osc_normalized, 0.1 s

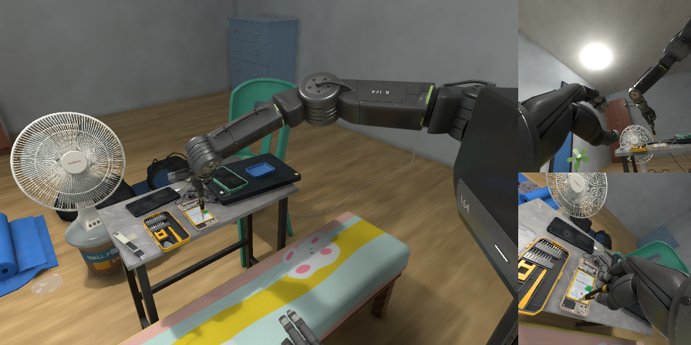R 670 -292 106, -4 -5 -100, 47 -88 2, 6, tips 12 30 104, 20 48 104, 5 49 104, -9 36 47, -18 35 42. L 399 81 110, 54 -82 -19, -42 -7 -90, 40, tips 13 -13 104, 20 -66 105, 5 -66 105, -9 -34 56, -18 -33 50. Camera 416 414 602, 11 -86 -50, -99 -12 0

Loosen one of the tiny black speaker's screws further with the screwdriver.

[0.000, 0.000, 0.000, 0.000, 0.000, 0.000, 1.00, 0.000, 0.000, 0.000, 0.000, 0.000, 0.000, 0.000, 0.000, 0.000, 0.000, 0.000, 0.000, 0.000, 0.000, 0.000, 0.000, 0.000, 0.000, 0.000, 0.000, 0.000, 0.00, 0.000, 0.000, 0.000, 0.000, 0.000, 0.000, 0.000, 0.000, 0.000, 0.000, 0.000, 0.000, 0.000, 0.000, 0.000]
